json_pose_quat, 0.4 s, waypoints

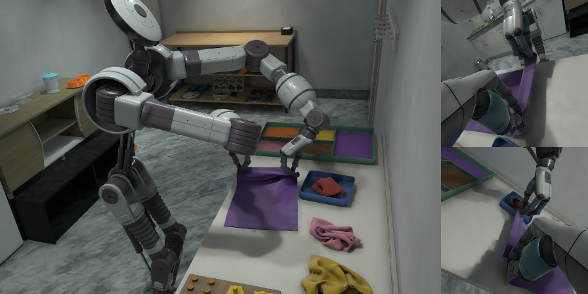R 417 136 103, 0 0 -100, 98 -18 0, 0, tips 22 51 151, 29 73 155, 5 68 153. L 651 119 102, 0 0 -100, 86 50 0, 0, tips 23 -50 152, 31 -72 155, 5 -67 154. Base. Camera 716 -1452 1024, -21 87 -45, 98 20 -7
{"right": {"position": [0.417, 0.136, 0.103], "rotation": [0.000, 0.767, 0.642, 0.001], "gripper": 0.000, "thumb": [0.022, 0.051, 0.151], "index": [0.029, 0.073, 0.155], "middle": [0.005, 0.068, 0.153]}, "left": {"position": [0.651, 0.119, 0.102], "rotation": [0.000, 0.499, 0.867, 0.002], "gripper": 0.000, "thumb": [0.023, -0.050, 0.152], "index": [0.031, -0.072, 0.155], "middle": [0.005, -0.067, 0.154]}, "base": [0.000, 0.000, 0.000]}

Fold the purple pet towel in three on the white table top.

{"right": {"position": [0.416, 0.126, 0.111], "rotation": [0.008, 0.766, 0.642, -0.004], "thumb": [0.025, 0.076, 0.140], "index": [0.029, 0.050, 0.146], "middle": [0.006, 0.061, 0.150]}, "left": {"position": [0.651, 0.111, 0.110], "rotation": [0.007, 0.499, 0.867, -0.009], "thumb": [0.025, -0.077, 0.140], "index": [0.029, -0.049, 0.146], "middle": [0.006, -0.059, 0.150]}}
